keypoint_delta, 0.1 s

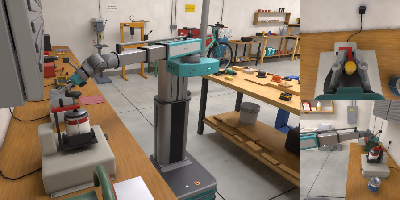R -391 314 914, -77 53 -35, -41 0 91, 15. Camera 699, 0 37 93, 100 0 0

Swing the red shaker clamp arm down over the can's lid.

R517501511497501505502501497
